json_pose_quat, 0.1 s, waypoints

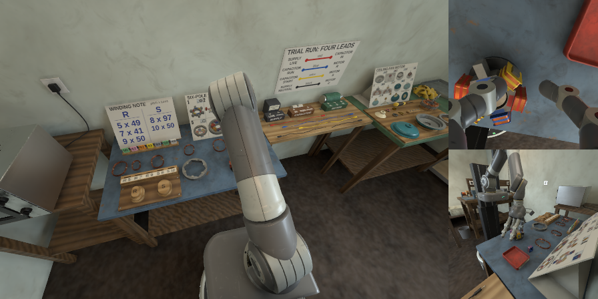R 631 -89 97, 1 -4 -100, 29 -96 5, 37, tips 0 -31 176, 30 119 162, 0 29 178, -30 119 162. Base. Camera 15 142 870, 63 -13 -77, -20 -98 0
{"arm": {"position": [0.631, -0.089, 0.097], "rotation": [0.023, 0.989, 0.147, 0.004], "gripper": 0.037, "thumb": [0.000, -0.031, 0.176], "index": [0.030, 0.119, 0.162], "middle": [0.000, 0.029, 0.178], "ring": [-0.030, 0.119, 0.162]}, "base": [0.000, 0.000, 0.000]}

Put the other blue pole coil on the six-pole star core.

{"arm": {"position": [0.703, -0.094, 0.096], "rotation": [0.029, 0.999, 0.032, 0.001], "gripper": 0.042, "thumb": [0.000, -0.034, 0.176], "index": [0.030, 0.124, 0.157], "middle": [0.000, 0.032, 0.178], "ring": [-0.030, 0.124, 0.157]}}
